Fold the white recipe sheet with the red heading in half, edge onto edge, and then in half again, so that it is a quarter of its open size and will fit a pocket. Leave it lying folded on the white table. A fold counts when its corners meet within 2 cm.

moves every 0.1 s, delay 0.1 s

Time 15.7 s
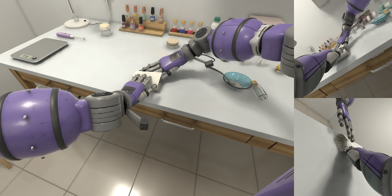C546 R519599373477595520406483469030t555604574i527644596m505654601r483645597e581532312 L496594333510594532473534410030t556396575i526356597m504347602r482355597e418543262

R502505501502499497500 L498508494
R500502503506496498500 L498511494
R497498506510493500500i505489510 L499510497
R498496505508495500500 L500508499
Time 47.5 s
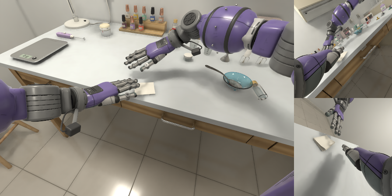C546 R507586378479594528404486475028t556604574i527641600m504654602r483645597e579533313 L479592326524594525436535431030t556396575i527357597m505347602r483358601e405520252

L496502510500506500500
L491505521500513500500
L490508524500514500500
L490511520500513500500
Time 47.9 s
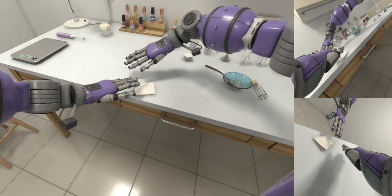C546 R507586378479594529404486475028t556604574i527641600m504654602r483645597e579533313 L477593331526594523430535438030t556396575i527357597m505347602r483357601e411515257

L493514511500508500500e510513510
L497516504
L498517502
R500500500 L497518502
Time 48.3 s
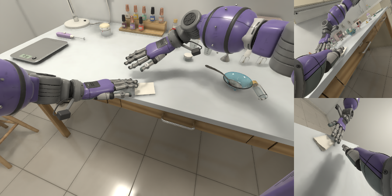C546 R507586378479594529404486475028t556604574i527641600m504654602r483645597e579533313 L474600336529594519423535447030t556396575i527357597m505347602r483357601e417520263

L498523501
L499526500
L499522499m499502502
Li499504506r499501501
